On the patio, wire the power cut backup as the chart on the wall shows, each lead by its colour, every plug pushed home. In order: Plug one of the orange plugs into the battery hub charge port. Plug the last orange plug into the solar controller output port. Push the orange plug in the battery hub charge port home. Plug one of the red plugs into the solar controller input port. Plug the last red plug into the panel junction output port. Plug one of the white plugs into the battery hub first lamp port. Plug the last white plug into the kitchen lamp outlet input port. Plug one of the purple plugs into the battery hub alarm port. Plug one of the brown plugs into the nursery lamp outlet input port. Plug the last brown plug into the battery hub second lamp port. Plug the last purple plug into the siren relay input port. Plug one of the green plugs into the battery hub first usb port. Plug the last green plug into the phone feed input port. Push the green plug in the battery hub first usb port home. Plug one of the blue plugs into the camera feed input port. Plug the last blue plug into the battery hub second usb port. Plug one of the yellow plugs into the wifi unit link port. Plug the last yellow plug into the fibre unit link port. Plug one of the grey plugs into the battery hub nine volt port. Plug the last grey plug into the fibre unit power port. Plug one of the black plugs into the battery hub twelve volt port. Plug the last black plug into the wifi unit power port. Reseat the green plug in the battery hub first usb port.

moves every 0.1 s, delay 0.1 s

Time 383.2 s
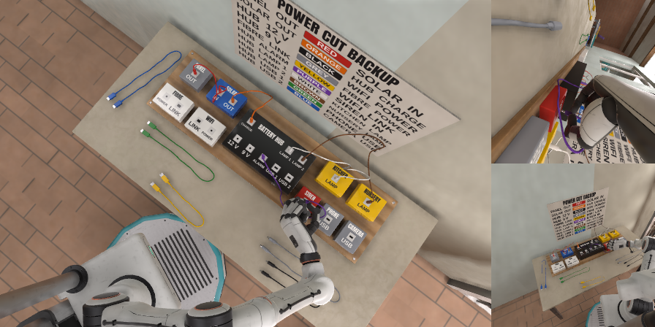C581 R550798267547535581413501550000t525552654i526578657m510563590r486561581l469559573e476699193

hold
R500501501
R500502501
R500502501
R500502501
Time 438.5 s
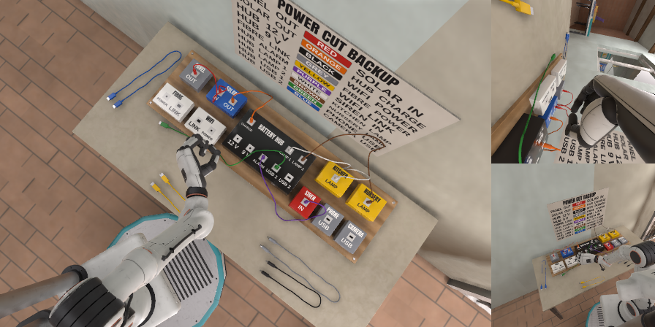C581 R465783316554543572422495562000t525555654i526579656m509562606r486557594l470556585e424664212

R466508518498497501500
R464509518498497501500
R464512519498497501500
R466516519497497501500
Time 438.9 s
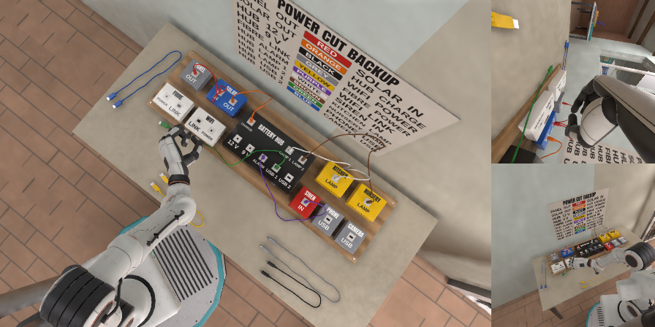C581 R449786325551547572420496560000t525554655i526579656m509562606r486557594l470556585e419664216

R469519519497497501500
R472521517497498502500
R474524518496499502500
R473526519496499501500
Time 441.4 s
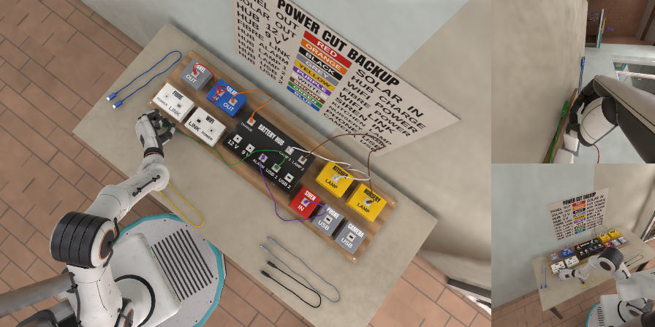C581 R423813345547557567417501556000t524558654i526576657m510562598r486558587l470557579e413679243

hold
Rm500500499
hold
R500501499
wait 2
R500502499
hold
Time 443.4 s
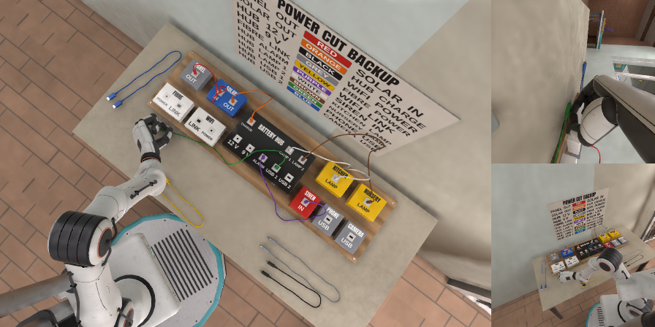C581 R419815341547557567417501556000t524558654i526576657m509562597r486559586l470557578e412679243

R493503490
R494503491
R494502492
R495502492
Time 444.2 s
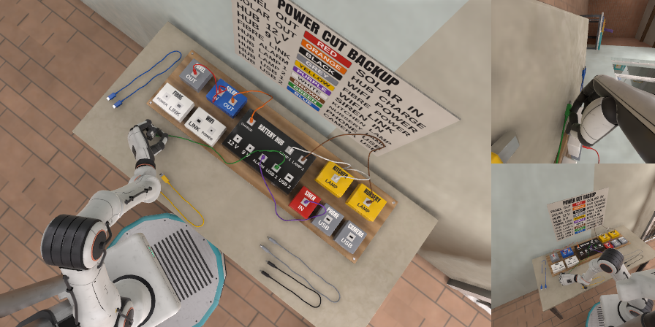C581 R416815336547557567417501556000t524558654i526576657m509562597r486559586l470557578e410677242

hold
R500497499500500501500
R500494498500501502500t501497500i500502500m500500502r499499502l501500502
R500491498500502503500t500490500i499510500m500499505r499500503l500500502
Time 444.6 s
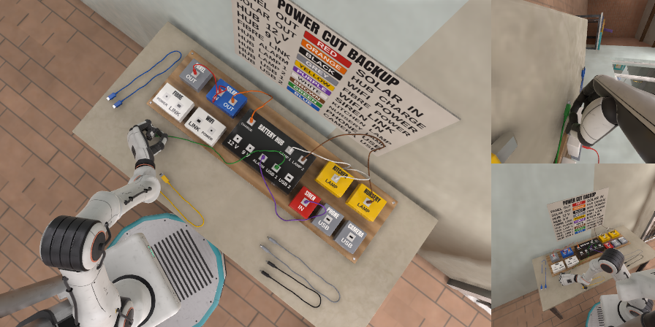C581 R415814335546558567417501556000t524558654i526576657m509562597r486559586l470557578e410677241

R500490498499503506500t500485502i498514500m499500508r500501505l500500502
R500490498498505510500t500488501m499499505r500500503l500500502
R501491497497508513500t500494500m500500503r500500503l500500502
R500493496496508514500i500502500r500499502l500500502
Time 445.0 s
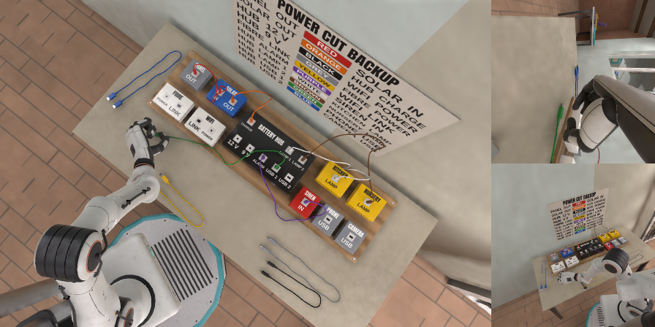C581 R415810334543565563422493562010t524544655i525589657m509561604r486558591l469557581e409673237

R500495496497508513500m500501501r500499502l500500502
R500496496497509514500
R499495497497509515500l501499501
R499495496496509515500l501499501
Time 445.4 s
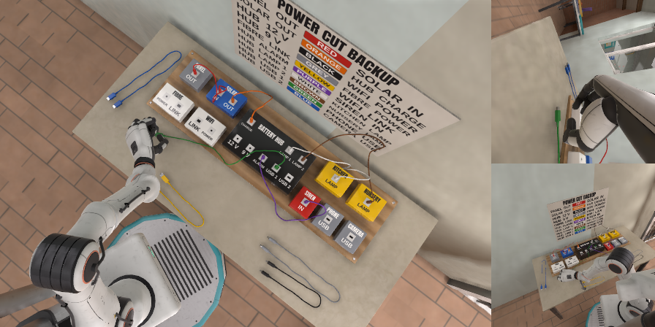C581 R414808332536576554433480572012t524543655i525591657m509562605r486557593l469556583e409671232

R500496496496509515500l501499501
R500496496496509514500
R500496496497509513500
R500495496497510514500
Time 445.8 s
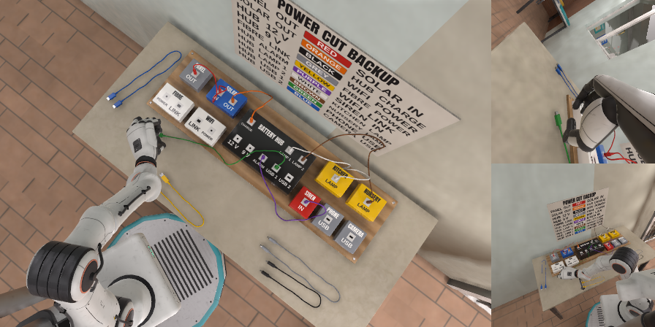C581 R414806330525586545449472581012t524543655i525591657m509562605r486557594l470555584e410668229

R500496496496510514500
R500497496496510514500
R500497496496510514500
R500498496496510513500
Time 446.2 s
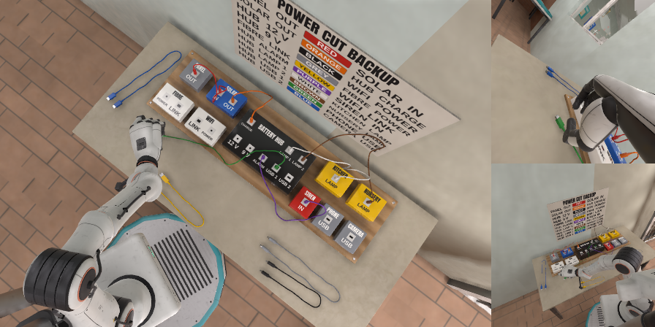C581 R413804328511592537469468590012t524543655i525591657m509562605r486557594l470555584e410667225

R501499497496510512500
R501501497496510513500
R501502497496510513500
R501504497495511513500
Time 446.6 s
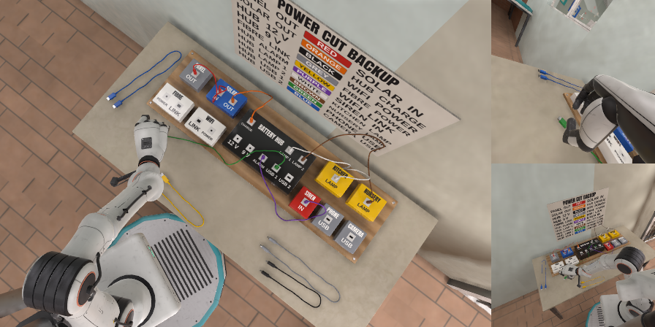C581 R412804327498595530490470595012t524543655i525591657m509562605r486557594l470555584e410666224

R500504497495511513500
R500504497495511512500
R501504497495511512500
R501505497496511512500
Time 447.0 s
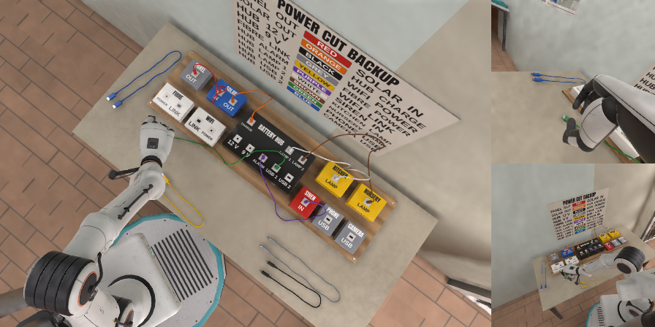C581 R412805325484596525511477597012t524543655i525591657m509562605r486557594l470555584e411666224

R502505497496511511500
R501504497496510510500
R501503497496508508500
R501503498497506506500
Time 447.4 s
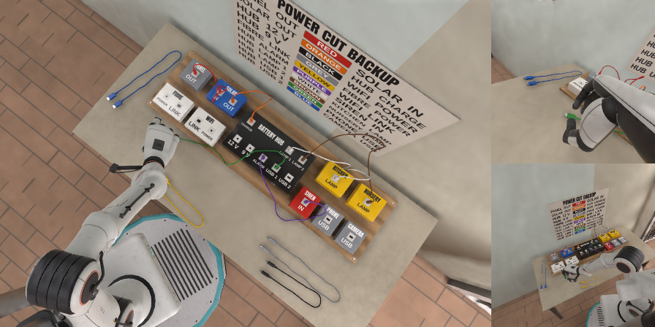C581 R411807324471593522529487595012t524543655i525591657m509562605r486557594l470555584e411666224

R500502499498504504500
hold
hold
hold
R501502500t500501500i500499500
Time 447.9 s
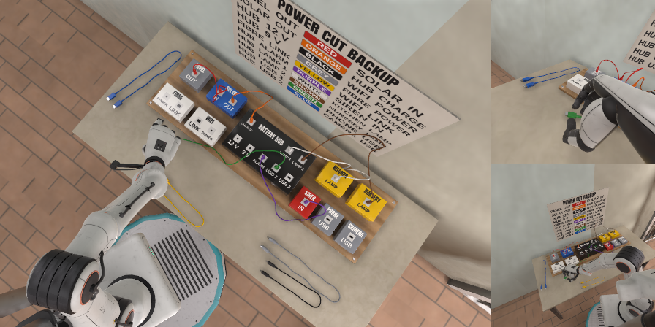C581 R411807324468592521534490593012t524543655i525591657m509562605r486557594l470555584e411666225

R502503501500500499500
R502506502
R502508503500500498500
R503509504500500498500
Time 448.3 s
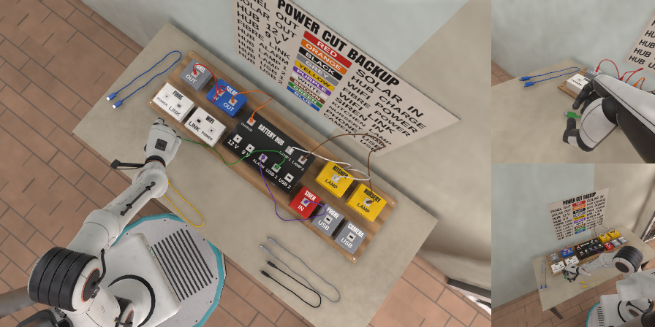C581 R412809325469593521534490593011t524544655i525590657m509562605r486557594l470555584e412667226

R503510505500500498500
R504510505500500497500
R503510506500500497500
R503510505499500497500
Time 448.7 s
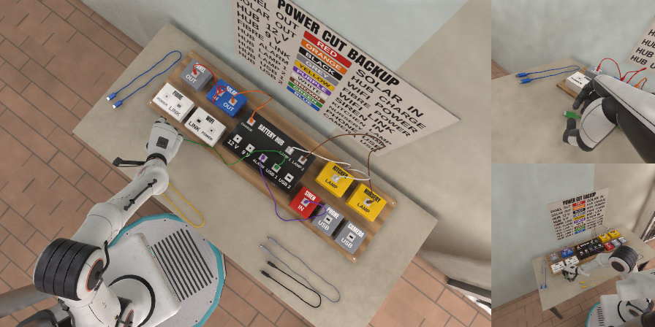C581 R413812327472594521534489594011t524544655i525590657m509562605r486557594l470555584e412669230

R503511504
R503510504500500498500
R503509503500500498500
R502506502500500498500
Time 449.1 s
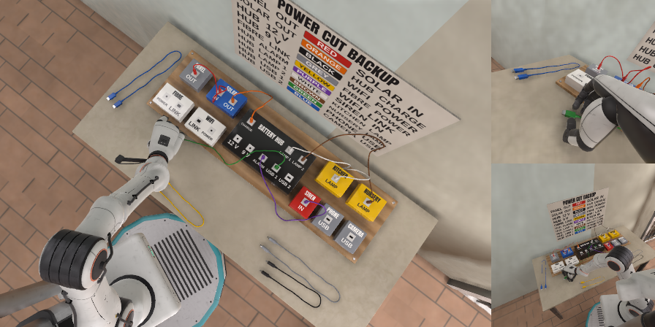C581 R415817329475595519533489594011t524544655i525590657m509562605r486557594l470555584e413672234

R502504501
hold
hold
hold
R500501500
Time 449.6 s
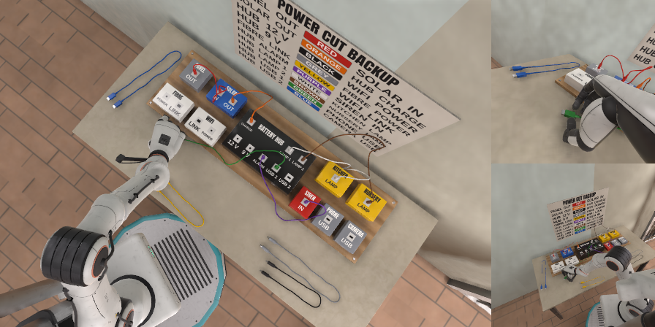C581 R415818330477595519533489594011t524544655i525590657m509562605r486557594l470555584e413673235

R500502500
R500503499
R500503499
R500503499
hold
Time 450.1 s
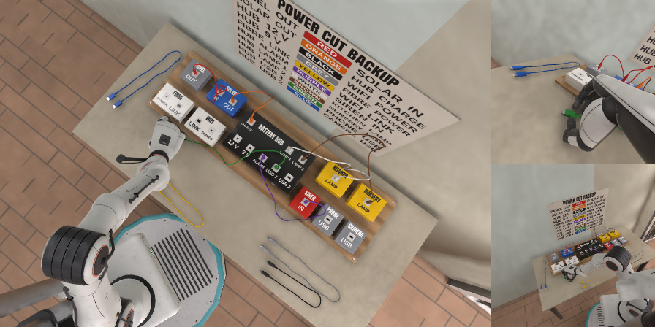C581 R415818330477595519533489594011t524544655i525590657m509562605r486557594l470555584e413673236

R500503499
hold
hold
R500502500t500499500
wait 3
Rt500504501i500494500
hold
Ri501494499
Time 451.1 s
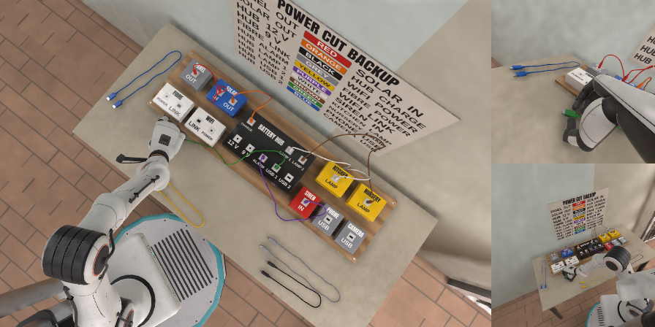C581 R415819330477595519533489594008t525545654i525587657m509562605r486557594l470555584e413673236

Rt500503500i501494499
Ri501494500
Rt499503500i500495500
Rt500500499i500499499
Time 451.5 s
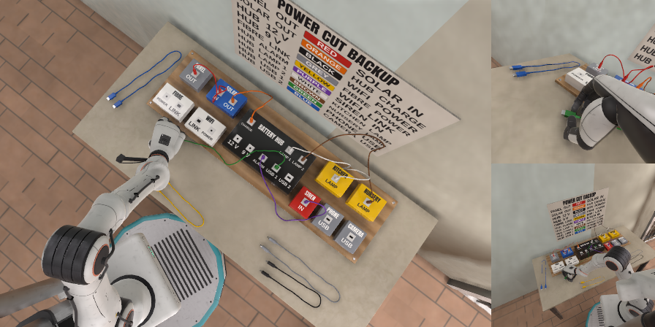C581 R415819330477595519533489594002t525548655i526581657m509562605r486557594l470555584e413673236

Rt500503498i500497497m500500497r500500497l500501498
Rt501506497i501494496m500499495r500500496l501500496
Rr500500496l501501496
R500502499t500506498i501493498m500500495r500500496l501501496
Rt500505498i501495498m500500495r500500496l501501496
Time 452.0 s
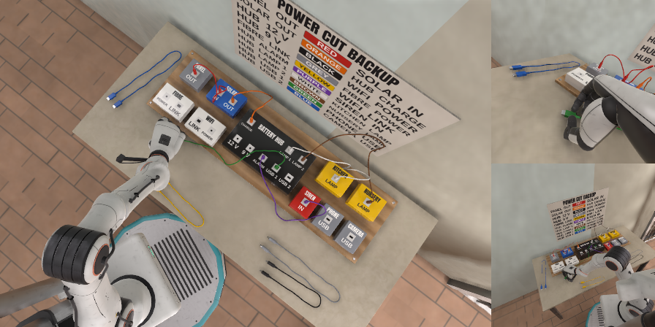C581 R415819330477595519533489594001t525549654i526581656m509561601r486557590l470556581e413673236

Rt500504499i501496499m500500496r500501496
Rt501505499i501495498m500500496r500501496l500501497
Rt501506498m500500496r500501496l500501497
R499503500i501494497m500500496r500501496l500501497
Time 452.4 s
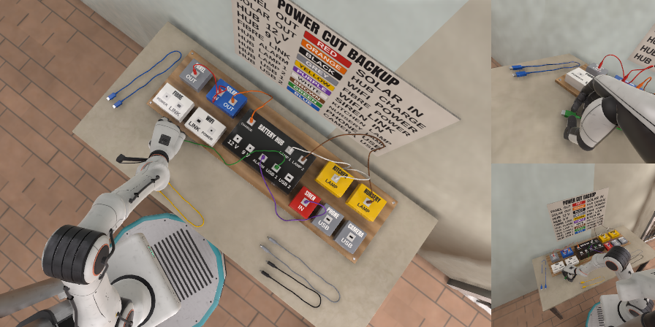C581 R415819330477595519533489594001t525549654i526581657m509561595r486558585l470557576e413673236

R499502500t500507497i501493496m500501496l500501497
Rr499502498
Rt501507497m500502498r499502498l500501499
hold
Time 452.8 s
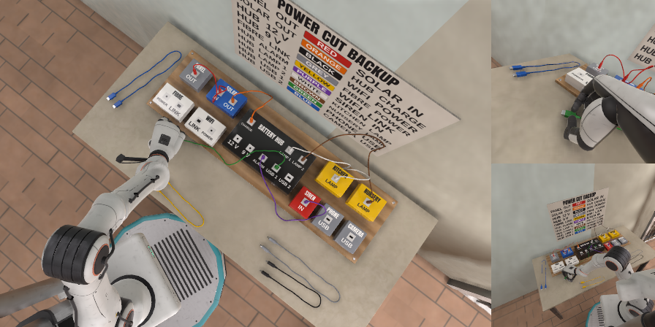C581 R415819330477595519533489594002t524549654i526581656m509563590r486560580l469559572e413673236

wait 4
R500499499t501509496i502491495r500501499
R500498499t501510496i502490495
R500495500t501508497i501492496
R500493500t501505498i501495497m500501499
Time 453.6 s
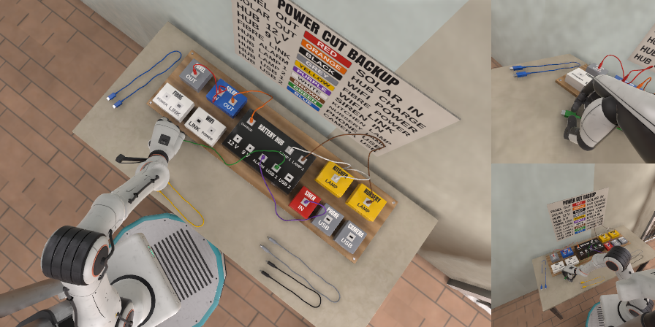C581 R415818330477595519533489594002t525549654i526581656m509564589r486561580l469559572e413673235

R500491499t501504498i501496498
R500490498
R500488499
R500487500
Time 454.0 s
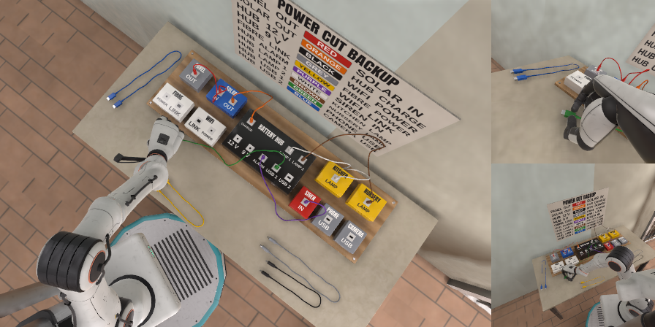C581 R415814330477595519533489594003t525549654i526581656m509565588r486561579l469559572e412671232

R500488500
R500488500
R500490500
R500492500
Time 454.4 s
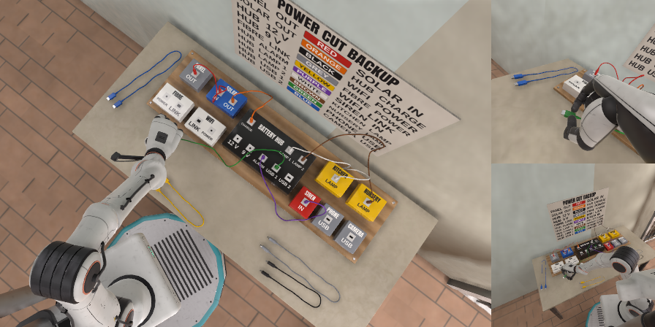C581 R415808330477595519533489594002t525549654i526581656m509565588r486561579l469559572e411668228

R500496499
hold
R501501500
hold
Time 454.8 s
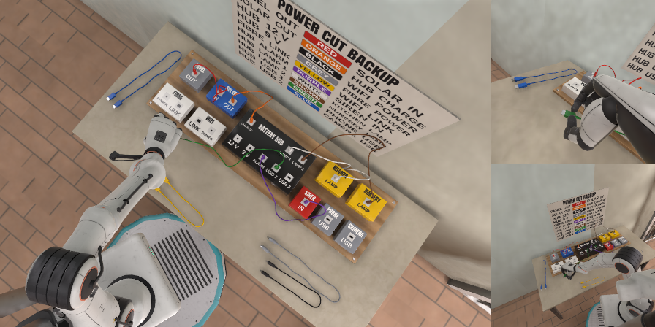C581 R415806330477595519533489594002t525549654i526581656m509565588r486561579l469559572e410667226

hold
R502496499502500499500
R506489499503499498500
R512479498505498497500
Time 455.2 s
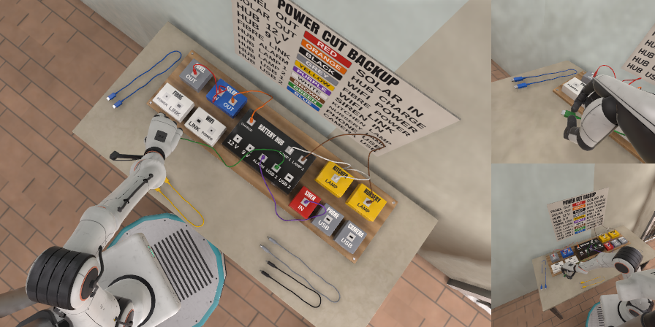C581 R416805330477595520533488594002t525549654i526581656m509565588r486561579l469559572e411667226

R518472499507498496500
R521466499509498494500
R522464498509497493500t500506498i501494497
R521464497509497493500t500507498i501493497
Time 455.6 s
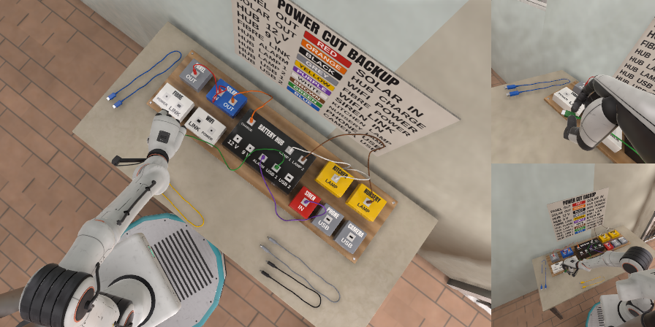C581 R423793330483594530529476593002t525549654i526581656m509565588r486561579l469559572e411663217

R521465497509498493500t500508497i501492496
R522465495509499493500t501509497i502491496
R525465495508499492500t501510496i502490495
R528465494508499492500t501511495
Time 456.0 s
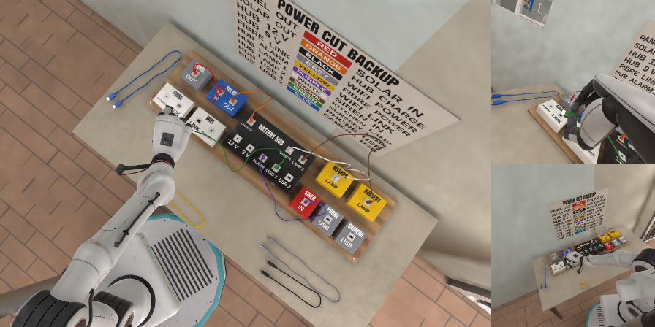C581 R433776330492590542522461589002t525549655i526580657m509565588r486561579l469559572e409659205

R529466494508499492500
R530466494508500491500
R531466495507500491500
R531467495507500490500
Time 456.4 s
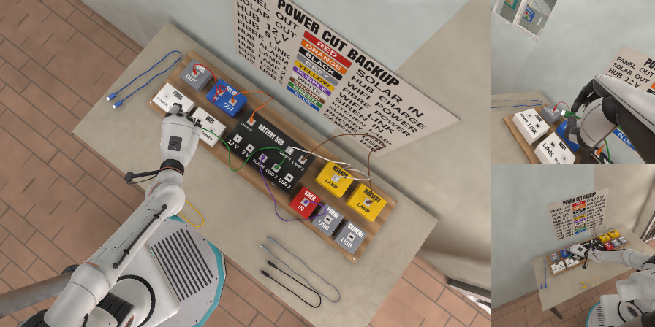C581 R446760328503585553515447584002t525549655i526580657m509565588r486561579l469559572e407658196

R532466495507500490500
R530467495506500490500
R530465495506500489500
R529467495506500489500
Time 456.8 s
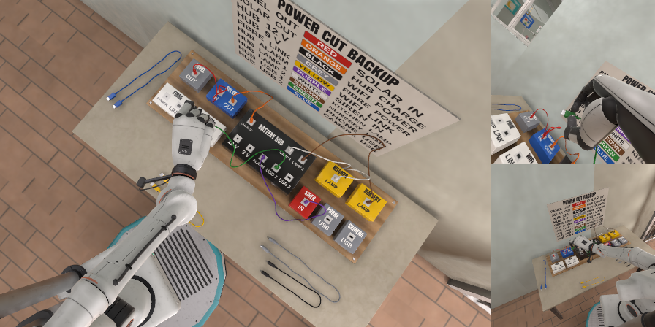C581 R460745326514578561506438578002t525549655i526580657m509565588r486561579l469559572e405657191

R530468495506500489500
R531469495505501489500
R531468494505501488500
R530471493504500489500
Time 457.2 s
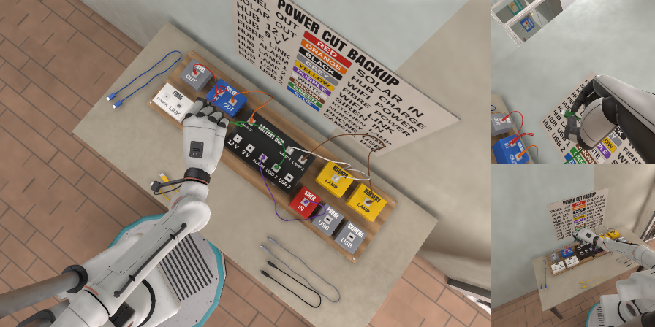C581 R474729324527569567495431572002t525549655i526580657m509565588r486561579l469559572e404657189

R530475492503500489500
R533478491503501489500
R537479489502501488500
R539482488501501488500
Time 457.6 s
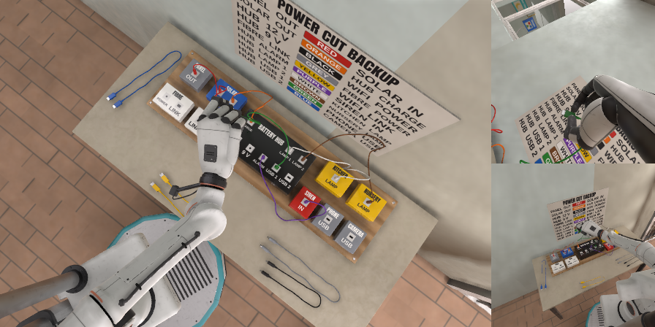C581 R488717321538560571483429569002t525549655i526580657m509565588r486561579l469559572e405657189

R540483487501501487500
R540484487501500487500
R540484488501500487500
R540483488500500487500
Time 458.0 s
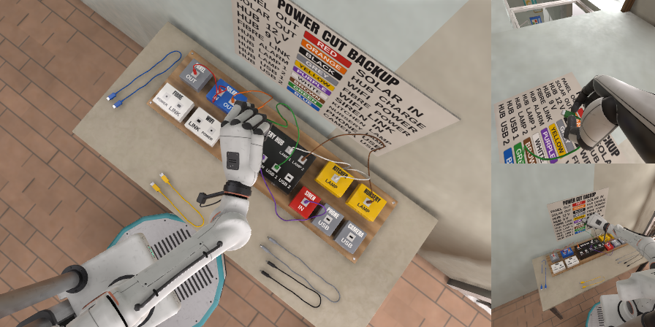C581 R506708316548551571470433568002t525549655i526580657m509565588r486561579l469559572e411657192

R540482488500500487500
R540483487499500486500
R540486486499500486500
R539492484498500488500
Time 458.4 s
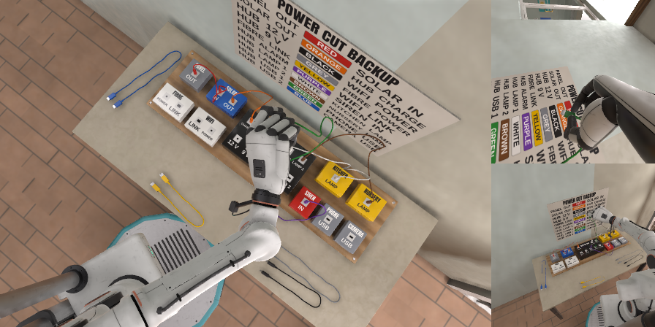C581 R524700311557541571457441568002t525549655i526580657m509565588r486561579l469559572e419659195

R536501482497500489500
R535510478496500490500
R533519475495500491500
R531523475495499492500
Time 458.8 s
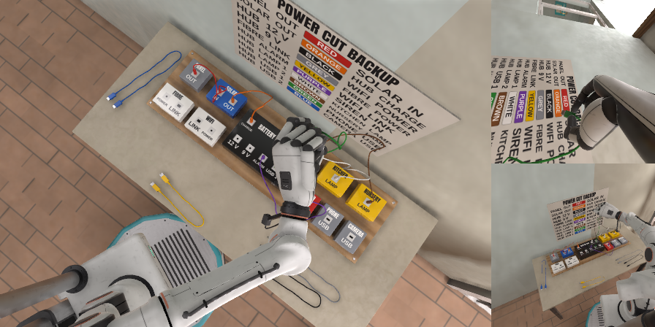C581 R540699303563534570447453570002t525549655i526580657m509565588r486561579l469559572e429662197

R528522477495499493500
R530523476495499493500
R531524475494498493500
R531525474494497492500
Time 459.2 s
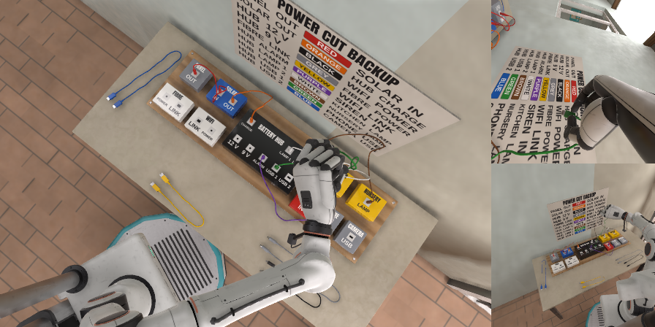C581 R554708293565531569440465572002t525549655i526580657m509565588r486561579l469559572e440666197

R530525474494497492500
R525528474494497493500
R520532475494497495500
R513537476494496497500
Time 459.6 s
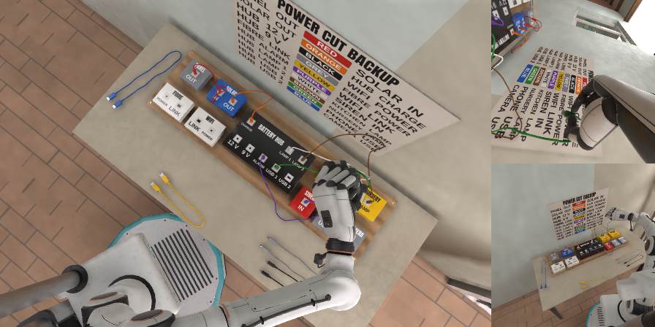C581 R567719282565530570433479571002t525549655i526580657m509565588r486561579l469559572e452673195

R508540478494496498500
R505541478494496499500
R502543477494495499500t501509496i501491496
R502545476495495499500t501510495i502491495
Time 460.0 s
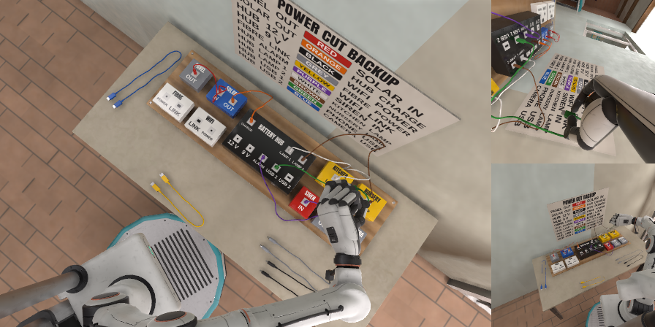C581 R571736272561534571428487568002t525549655i526580657m509565588r486561579l469559572e461680193

R503545478495495499500t501509496
R503544478495495499500t501510495
R503541479495494499500t501511495i501490495
R502541480496495499500
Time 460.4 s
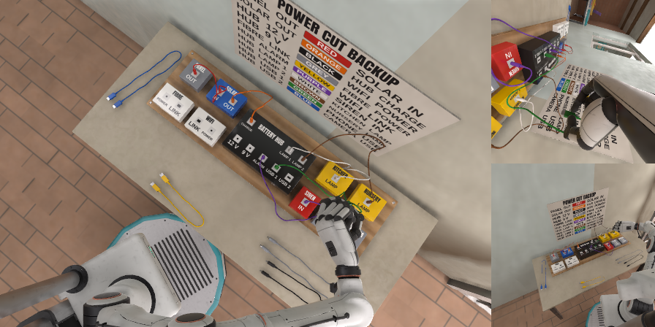C581 R572755262556538574422494562002t525549655i527580657m509565588r486561579l469559572e469688190

R500541483497496499500
R496542486498498500500t501509496i502492496
R493544487498499500500t500507497i501493497
R492542490t500506498i501494498
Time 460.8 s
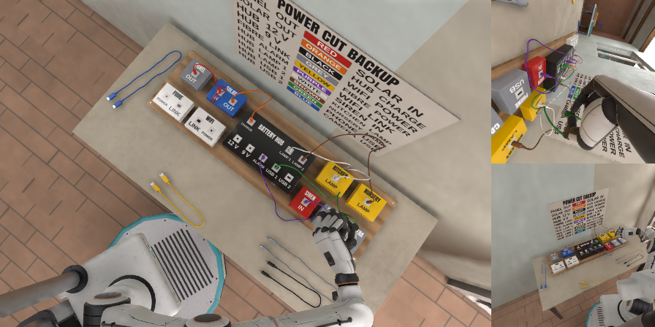C581 R572773254552540576418497557002t525549655i526580657m509565588r486561579l469559572e476697187

R493536492i501494497
R495526494t500508497i501492496
R496516496t500507497i501493497
R497508498t500508496i501492496
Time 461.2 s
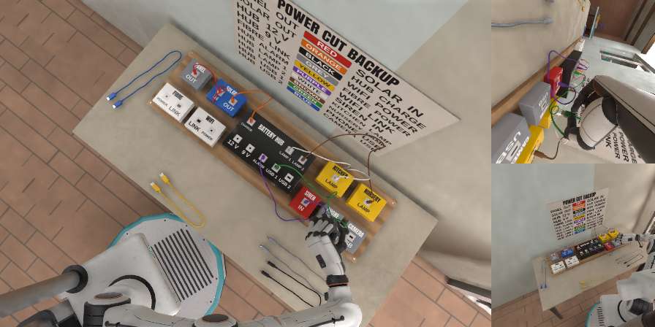C581 R570788251551540576418498557002t525549655i526580657m509565588r486561579l469559572e479702185

Rt500506497i501494497
hold
hold
R500502501499499500500
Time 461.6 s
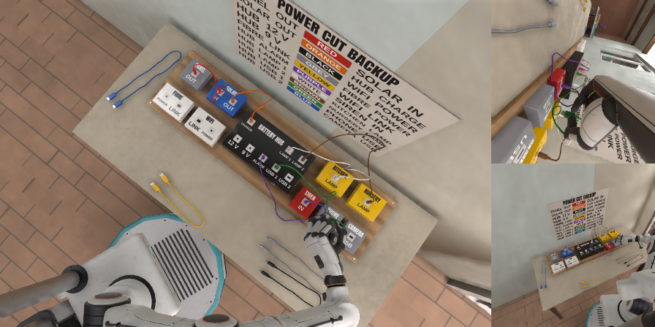C581 R569790250552541575418498557002t525549655i526580658m509565588r486561579l469559572e479702185

R499504500
R499507500
R499510500
R499513501500499500500
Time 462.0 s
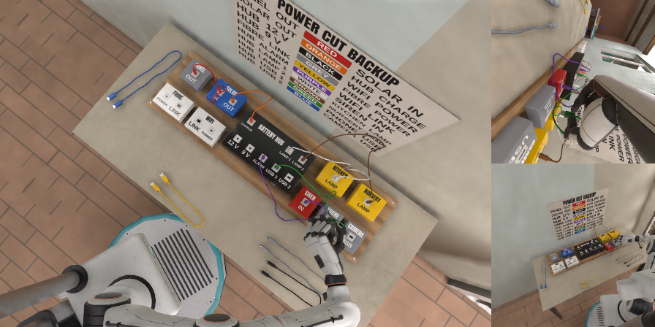C581 R569791250551541576418498557002t524549655i526580658m509565588r486561579l469559572e479703185

R499514501
R500513500500499500500
R500511500
R499508500
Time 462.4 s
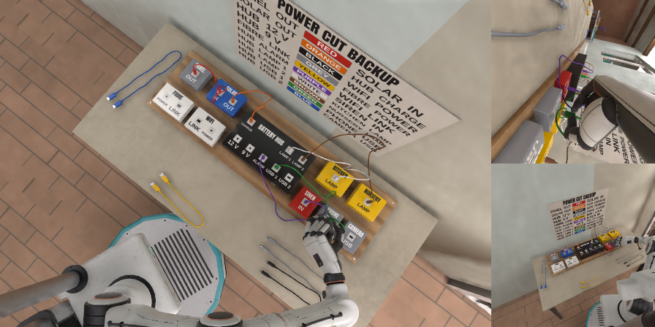C581 R569796251550541576417498555002t524549655i526580658m509565588r486561579l469559572e481707185

R499505500
R500503499499500500500
hold
hold
